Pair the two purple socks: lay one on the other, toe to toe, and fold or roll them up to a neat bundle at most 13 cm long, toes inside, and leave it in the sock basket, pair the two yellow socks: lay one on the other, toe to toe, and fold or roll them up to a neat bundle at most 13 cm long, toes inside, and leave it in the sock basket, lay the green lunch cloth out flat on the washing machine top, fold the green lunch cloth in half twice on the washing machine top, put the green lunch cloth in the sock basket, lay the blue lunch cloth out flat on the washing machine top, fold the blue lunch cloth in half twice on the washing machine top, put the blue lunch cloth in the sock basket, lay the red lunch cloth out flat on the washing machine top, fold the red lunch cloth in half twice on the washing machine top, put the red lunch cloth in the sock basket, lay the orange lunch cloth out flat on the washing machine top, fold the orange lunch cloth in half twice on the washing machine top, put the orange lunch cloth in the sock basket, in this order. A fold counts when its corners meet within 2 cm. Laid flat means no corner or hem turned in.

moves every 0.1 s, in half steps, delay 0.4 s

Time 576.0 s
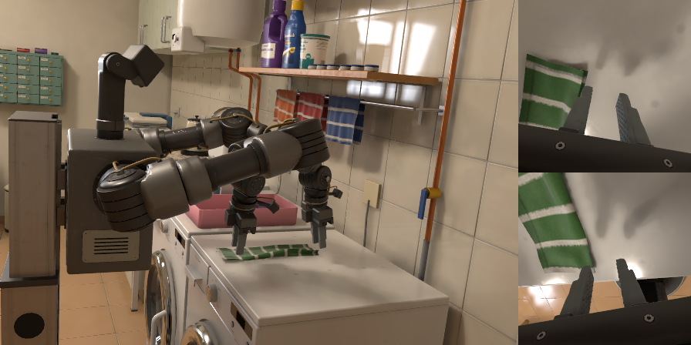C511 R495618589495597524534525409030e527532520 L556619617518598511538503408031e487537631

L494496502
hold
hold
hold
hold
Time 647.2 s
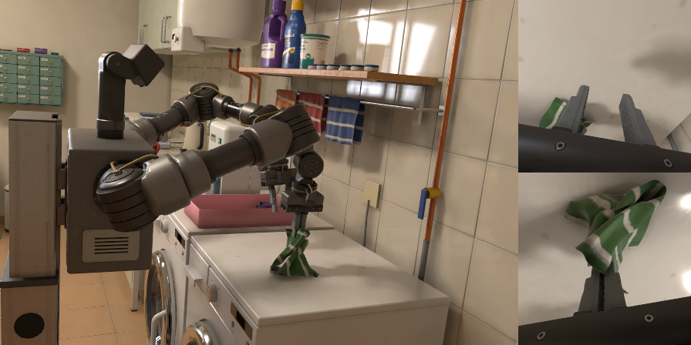C511 R538609596496599510407500464003e521528531 L528601636518596481592490537040e458522673

R530528510
R532528510
R534530510500500498500
R536530510502500496500
R536530512
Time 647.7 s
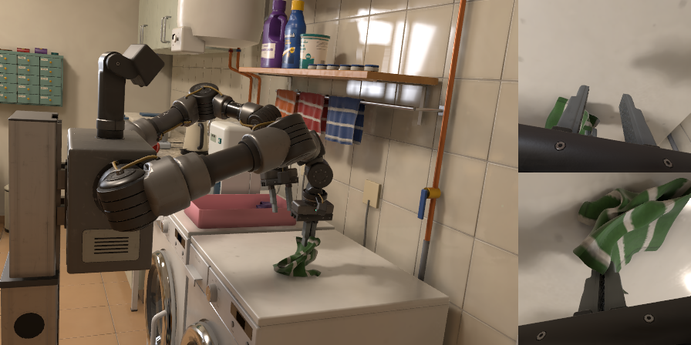C511 R546616599496599510407500464003e520534537 L528601636518596481592490537040e458522673

R534528510
R532526510500500498500
R528524508500500496500
R524520508e492520518
R516514506e494512512
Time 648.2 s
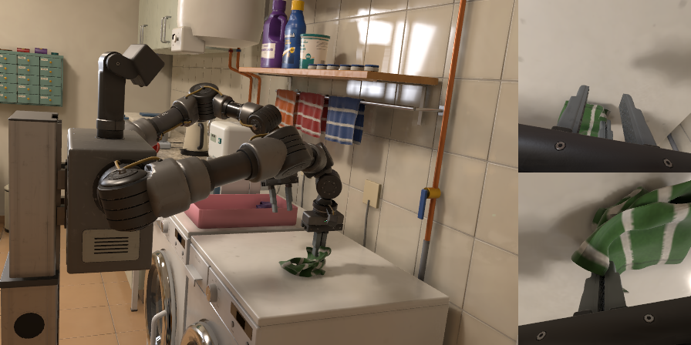C511 R555624601497599511407501464003e518543544 L528601636518596481592490537040e458522673

R512508502e496508508
Re500508504
hold
L500500500
R500500500
